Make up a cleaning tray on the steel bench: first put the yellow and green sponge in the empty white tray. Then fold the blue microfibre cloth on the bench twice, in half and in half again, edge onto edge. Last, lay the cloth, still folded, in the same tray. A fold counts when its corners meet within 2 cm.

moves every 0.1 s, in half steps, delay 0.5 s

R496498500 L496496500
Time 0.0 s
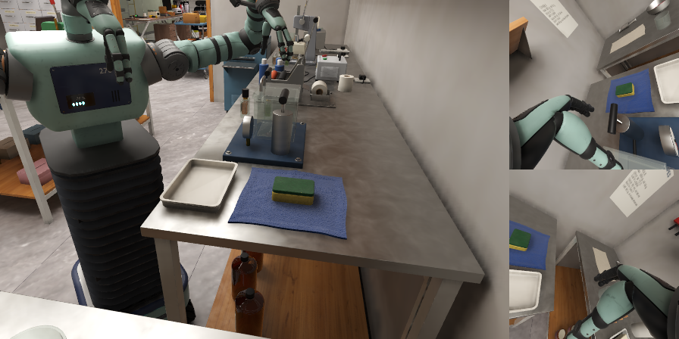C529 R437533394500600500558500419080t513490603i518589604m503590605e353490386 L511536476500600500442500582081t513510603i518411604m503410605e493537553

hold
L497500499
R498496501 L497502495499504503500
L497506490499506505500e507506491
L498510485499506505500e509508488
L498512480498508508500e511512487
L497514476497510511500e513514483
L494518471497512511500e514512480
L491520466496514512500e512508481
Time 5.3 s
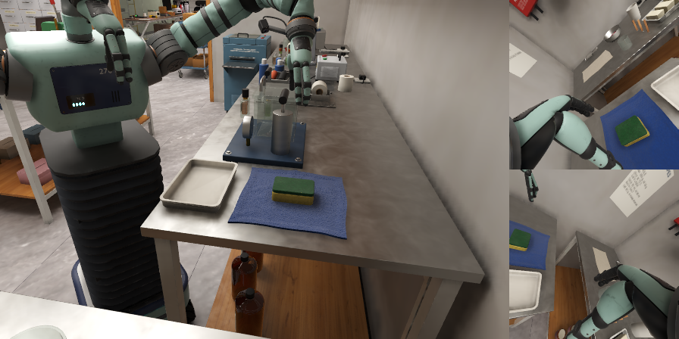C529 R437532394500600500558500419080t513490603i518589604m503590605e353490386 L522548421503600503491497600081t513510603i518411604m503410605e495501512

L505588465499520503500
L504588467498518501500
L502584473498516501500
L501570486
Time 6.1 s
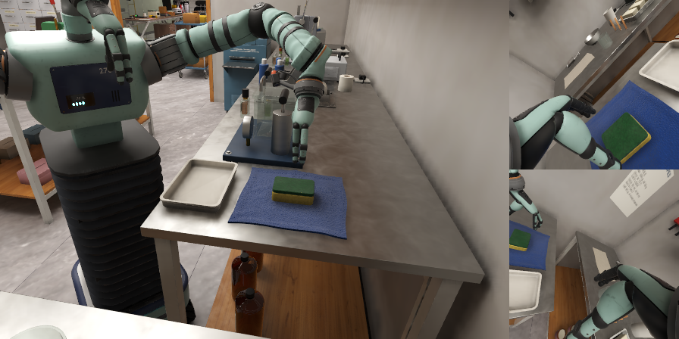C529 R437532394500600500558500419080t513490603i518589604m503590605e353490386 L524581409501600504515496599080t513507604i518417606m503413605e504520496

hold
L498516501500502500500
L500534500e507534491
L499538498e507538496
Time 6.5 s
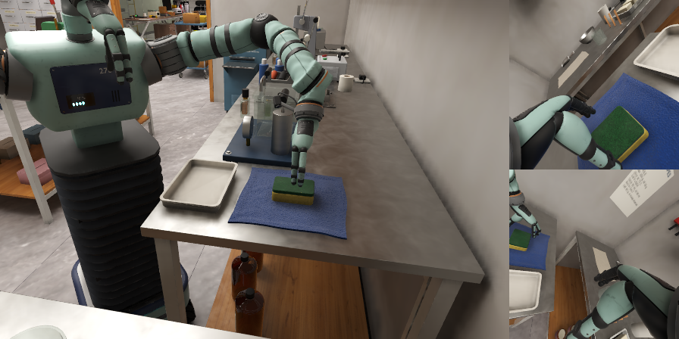C529 R437532395500600500558500419080t513490603i518589604m503590605e353490386 L524588408501600504516496599081t513508604i518417606m503413605e505524495

L498536501
L497530502
L496524500
L496512500
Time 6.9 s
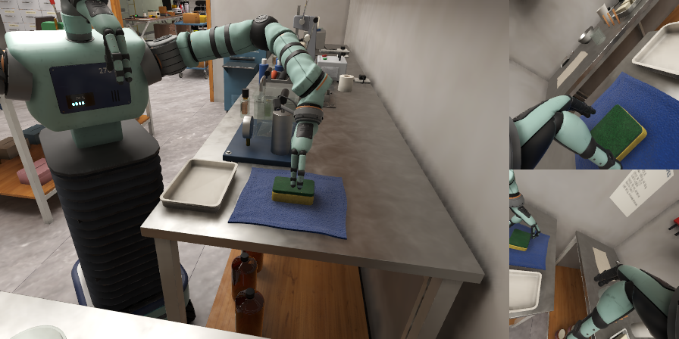C529 R437532394500600500558500419080t513490603i518589604m503590605e353490386 L524593408501600504517496599081t513508604i518417606m503413605e506527495

Li500496499
Li500496499
Li500496499
Li500497499
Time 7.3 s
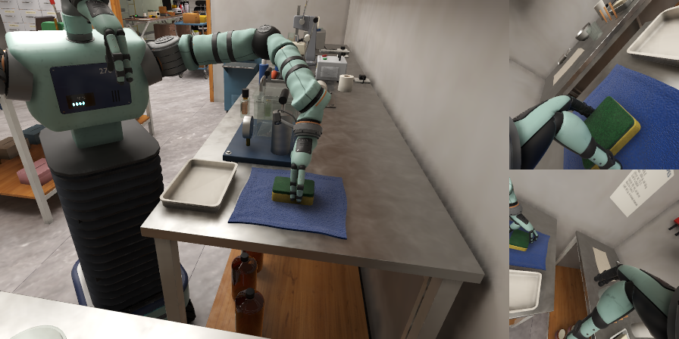C529 R437532394500600500558500419080t513490603i518589604m503590605e353490386 L524600408501600504517496599081t513508604i518416606m503413605e506532494

hold
hold
Li500501500
hold
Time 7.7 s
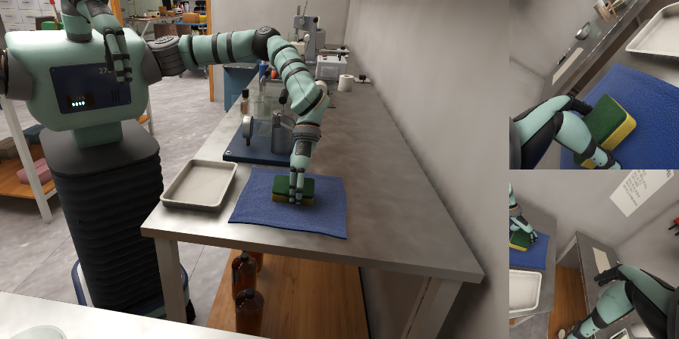C529 R437532394500600500558500419080t513490603i518589604m503590605e353490386 L524601408501600504517496599081t513508604i518413605m503413605e507532494

L497496499497500499500t500502499i500499499m500497500
L497492495496500500500
L497492495496500500500
Li500500501
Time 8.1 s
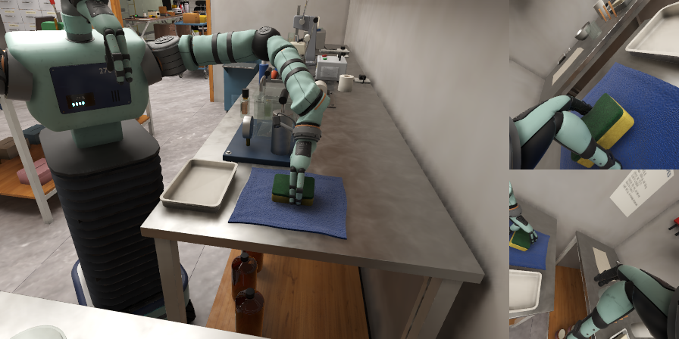C529 R437532394500600500558500419080t513490603i518589604m503590605e353490386 L524600408501600504517496599081t513508604i518412604m503413605e507532494

L497496502t500501500
hold
hold
Lt500492501i500507501m500503500
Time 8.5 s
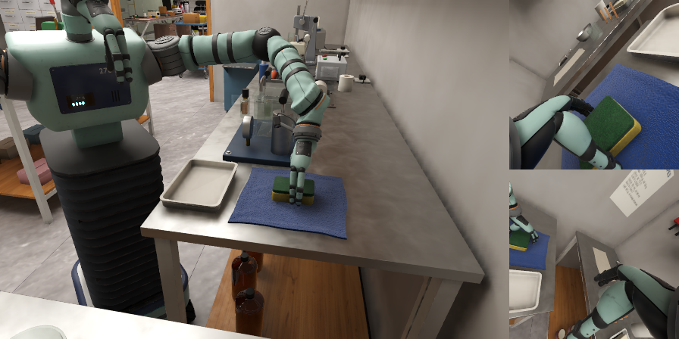C529 R437532394500600500558500419080t513490603i518589604m503590605e353490386 L524600407500600501517499599081t513510603i518410603m503410605e507532494

Lt500488501i500512501m500509500
Lt500488501i500514501m500512500
Lt500488500i500512500m500512500
Lt500489500i500505500m500512500
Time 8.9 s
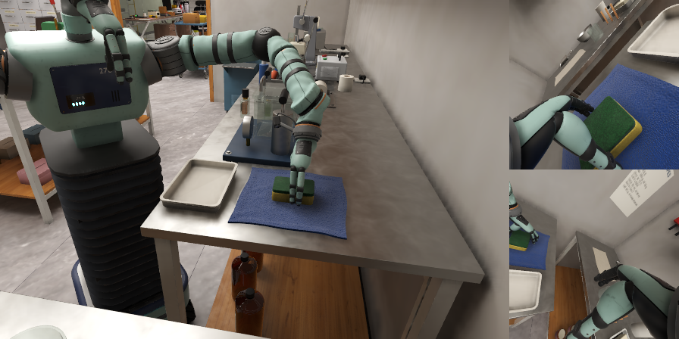C529 R437532394500600500558500419080t513490603i518589604m503590605e353490386 L524600407500600501517499599081t512511603i518411604m503410605e507532495

Lt500494500i500505500m500507500
Lt500494500i500505500m500505500
Lm500505500
Lt500496500i500501500m500501500
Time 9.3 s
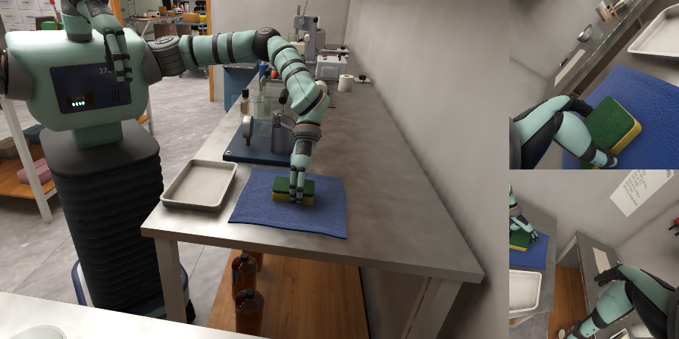C529 R437532394500600500558500419080t513490603i518589604m503590605e353490386 L524600407500600501517499599063t513498604i518425605m503422605e507532495

Lt500491500i500504500m500502499
Lt501487499i500507500m500503499
Lt501487499
L496492500t501488499i500508500m500505500
L496476500t500489499i500508499m500505500
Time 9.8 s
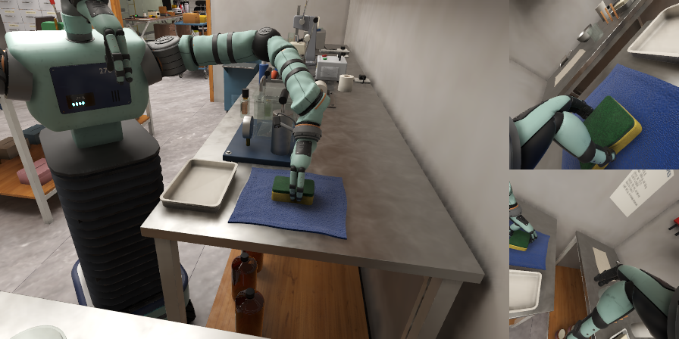C529 R437532394500600500558500419080t513490603i518589604m503590605e353490386 L524600407500600501517499599053t513494604i518428605m504428606e507532495

L498458501m500505500
L498446501t500492499
L497446502t500494500i500504500
L496466500t500496500i500503500
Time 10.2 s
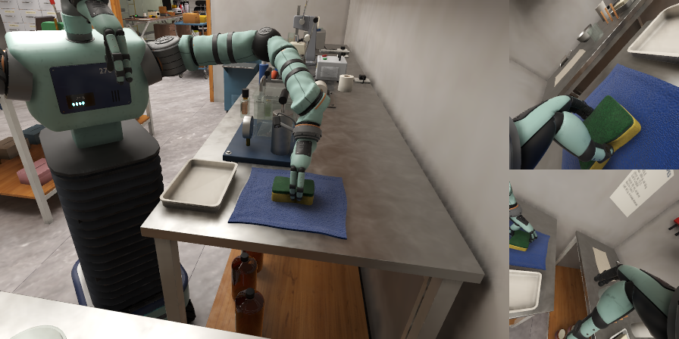C529 R437532394500600500558500419080t513490603i518589604m503590605e353490386 L524600407500600501517499599046t513488604i518431605m504429605e507532495

Lt500497500i500502500
L497496499t500497500i500502500
Lm500502500
L492494502t500497500i500502500
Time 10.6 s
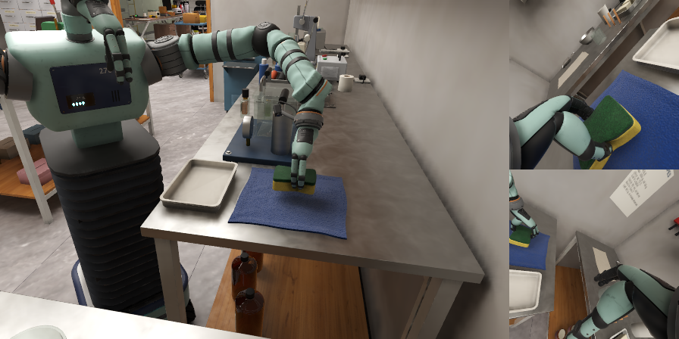C529 R437532394500600500558500419080t513490603i518589604m503590605e353490386 L524590407500600501517499599042t513487604i518433605m504431605e506528496

L475484505i500502500
Re503504498 L455476506e496476509
L431476506e492468514
L410480502t501493500i500504500e491468505
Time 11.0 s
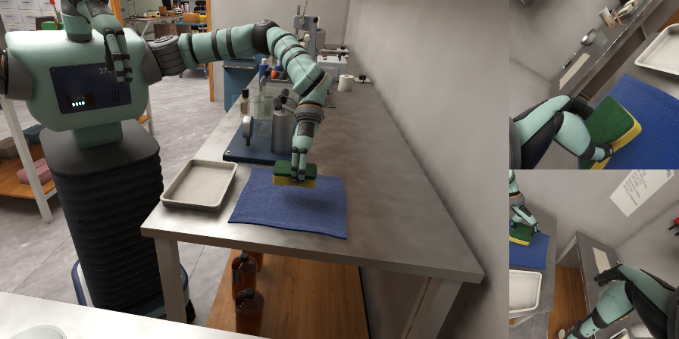C529 R438533394500600500558500419080t513490603i518589604m503590605e353490386 L524589407500600501517499599045t512490605i518432605m504431605e506528496

L400488499t501491499i500505499m500504499e490470499
L394496498498502501500t501490499i500506499e488468491
L393498496e487470482
L393498496t500494499i500503500m500503500e484468473
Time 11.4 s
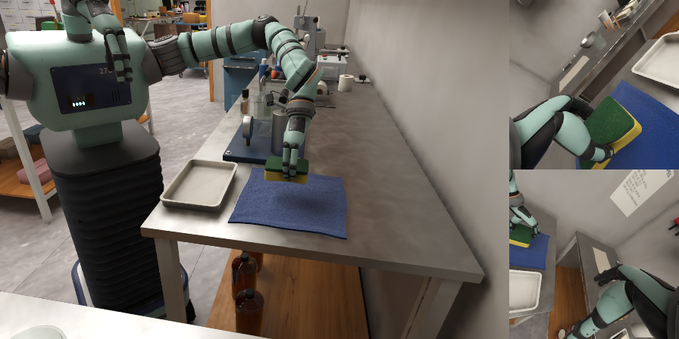C529 R437532394500600500558500419080t513490603i518589604m503590605e353490386 L513585408501600501516499599047t512491605i518431605m504431606e505523499

L396500497501500502500t500496500m500502500
L403502497i500502500
L422510498t500497500i500502500
L443522499m500502500
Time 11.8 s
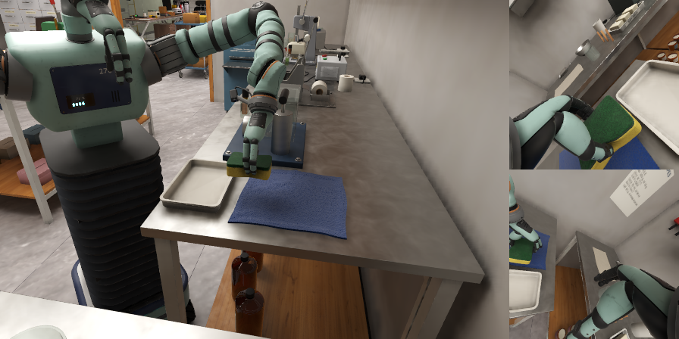C529 R437532394500600500558500419080t513490603i518589604m503590605e353490386 L493584407501600500517500599043t513488605i518433605m504432605e502515499

L469534500t500496500i500502500
L487540501
L495540503t500496500i500502500m500502500
L497536502t500494500i500503500
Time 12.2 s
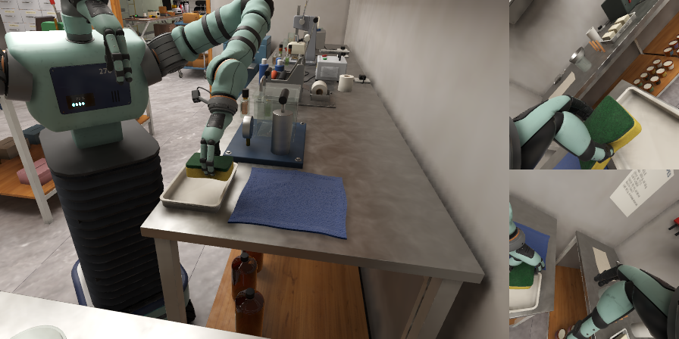C529 R437532394500600500558500419080t513490603i518589604m503590605e353490386 L473586406501600500517500599046t513490605i518432605m504432605e498508491

L498528501t501489499i500506500m500504499
L498520501t501485498i500509499m500505499
L497510502
Lt500490499i500506499
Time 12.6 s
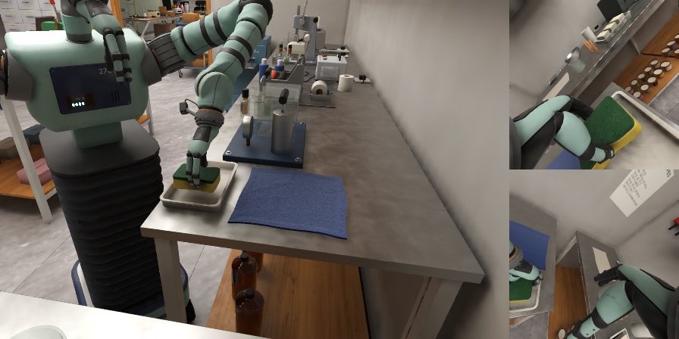C529 R437532394500600500558500419080t513490603i518589604m503590605e353490386 L468596406500600500517500599048t512491605i518431605m504431606e498512486

Lt500494500i500504500
Lt500496500i500503500m500502500
Lt500496500i500502500
Lt500496500i500502500
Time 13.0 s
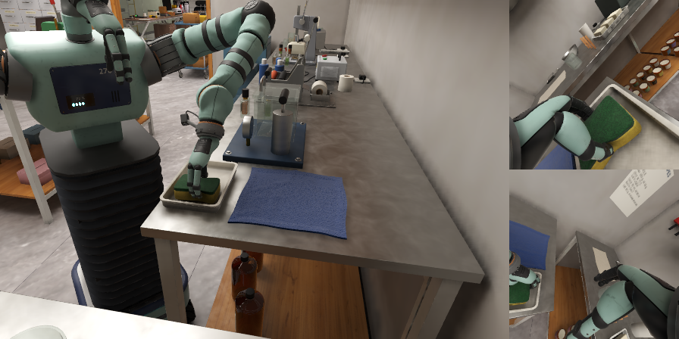C529 R437532394500600500558500419080t513490603i518589604m503590605e353490386 L468600406500600500517500599041t513487604i518434605m504432605e500516485

L500498500t500497500e497494495
Li500502500
L498498501
hold
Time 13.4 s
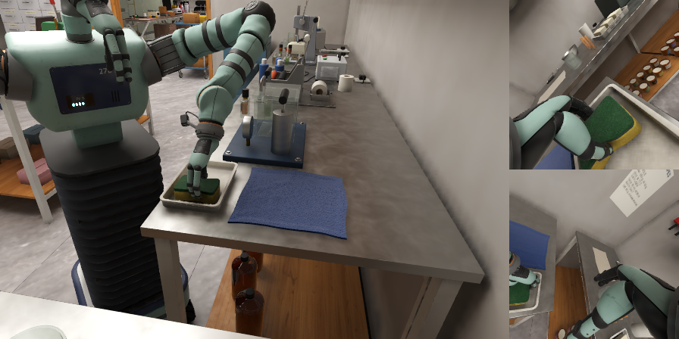C529 R437532394500600500558500419080t513490603i518589604m503590605e353490386 L468600406500600500517500599042t513488605i518433605m504432606e500516485

Lt500496500i500502500m500502500
hold
Rt500506501i500494501m500494500 Lt500498500i500501500m500500499
Rt500511501i500489501m500488500 Lt500504500i500495500m500495500
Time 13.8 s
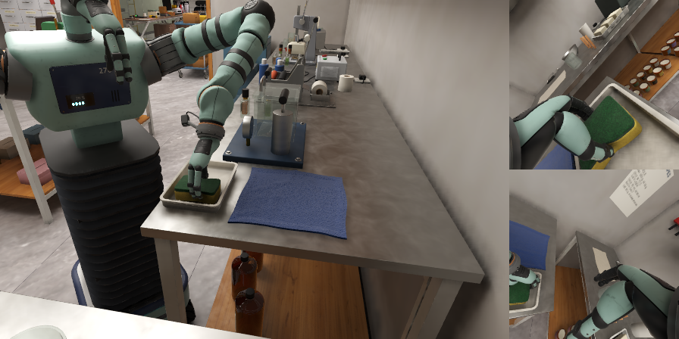C529 R437532394500600500558500419080t513490603i518589604m503590605e353490386 L469600406500600500517500599046t512490605i518432605m504432606e499515484

Rt500508501i500494501m500488500 Lt500510500i500489500m500489500
Rt500505500i500496500m500495500 Lt500510500i500489500m500489500
Lt500509499i500491499m500491499
Rt500512501i500491501m500497500 Lt500504499i500497499m500496499
Rt500502500i500499500m500498500 Li500499500
Rt500508500i500496500m500497500
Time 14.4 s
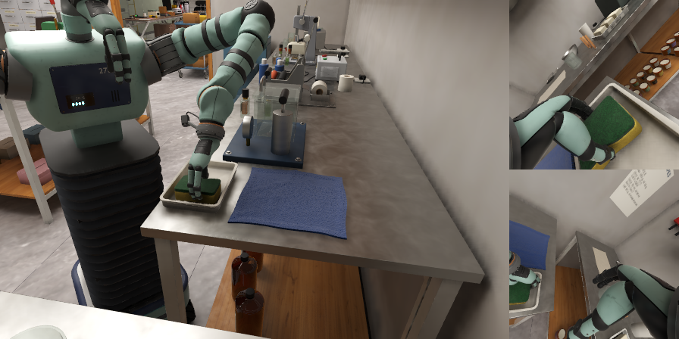C529 R437532394500600500558500419069t513498605i518580606m503580605e353490386 L469600406500600500517500599057t512496605i518426606m504426606e499515484

Rt501519498i500489499m500493499 L497486502t500499500
Rt500497500i500501500m500501500 L497468502
Rm500502500 L500450500
Ri500507500 L504440500
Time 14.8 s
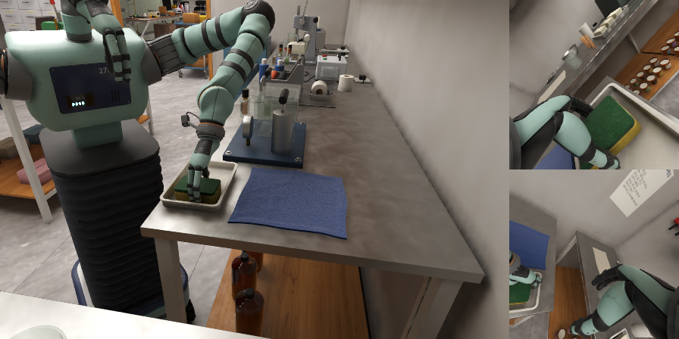C529 R437532394500600500558500419058t513505605i518575606m503577605e353490386 L469600406500600500517500599072t512503604i518418605m503418605e499515484

Rt500494499 L516448495498492501500
L529466490498480501500
L540482485500470500500
L549492485500466500500
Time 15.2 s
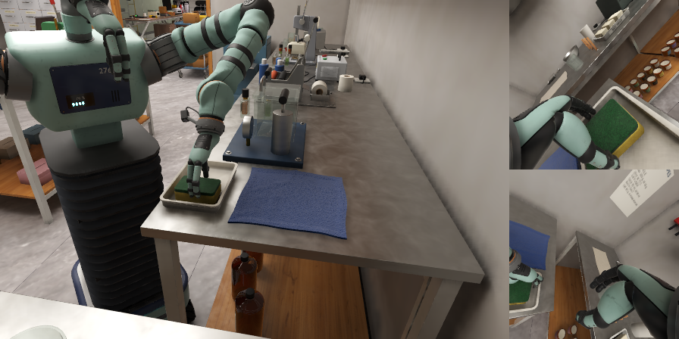C529 R437532394500600500558500419054t513508605i518574606m503575605e353490386 L469594406500600500517500599072t512503604i518418605m503418605e498511486

L551496484500466500500
L553496483500466500500
R503506501500496500500 L553496483499468498500e504516488
R515522498500492500500 L553498483499468498500e503514486
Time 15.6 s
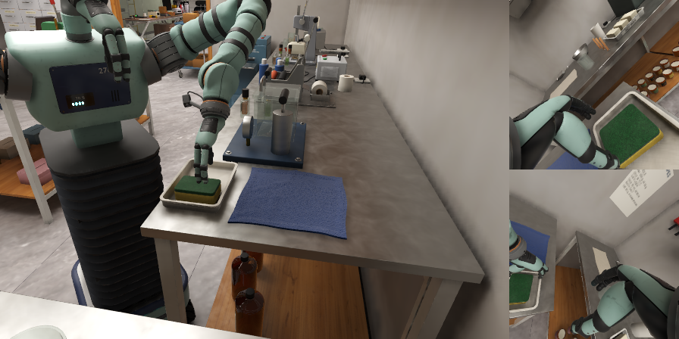C529 R437532394500600500558500419062t513502604i518576606m503577605e353490386 L475587404499600500503501600071t512502604i518418605m503418605e497507489

R531542493502486499500 L554498482500466500500
R544558492501480497500 L554496482500466500500
R552570490501478497500 L554498482497466499500
R557576490501476497500 L553498483497466499500
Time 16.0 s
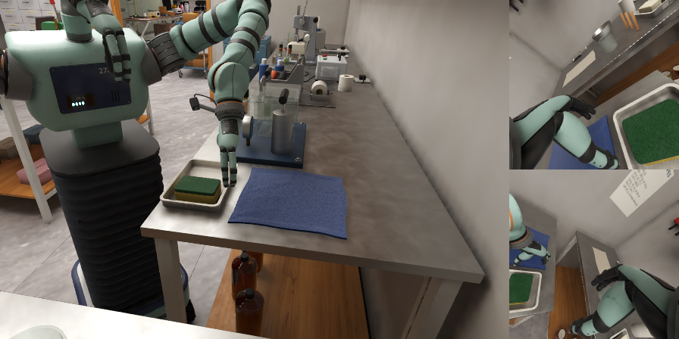C529 R438533394500600500559500419062t513502604i518576606m503577605e354491386 L487586400499600499478500598071t512502604i518418605m503418605e497508487

R558580489501474497500 L553496483499466498500
R558580488501472497500 L553494483499466498500e498518473
R558578489502472496500 L551496484500468500500e500524472
R558578489502474496500 L553498483500468500500e495522464
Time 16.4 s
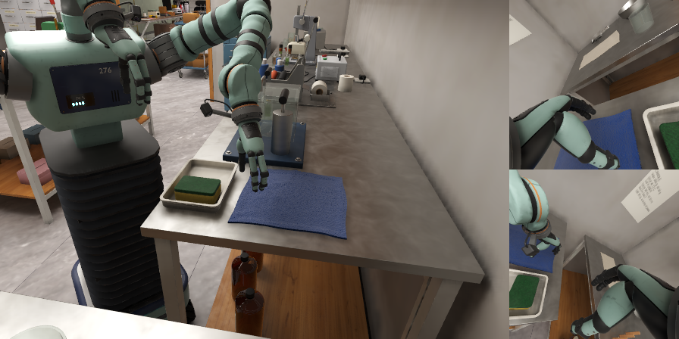C529 R448546392500600501569501428062t513502604i518577606m503577605e361498382 L500587395498600499453500588071t512502604i518418605m503418605e496509483

R559578490501474497500 L552500481499466498500
R560576492501474497500 L550502482499466498500
R559566493501478497500 L547506481499466498500
R555554495500484496500 L543514479499466498500
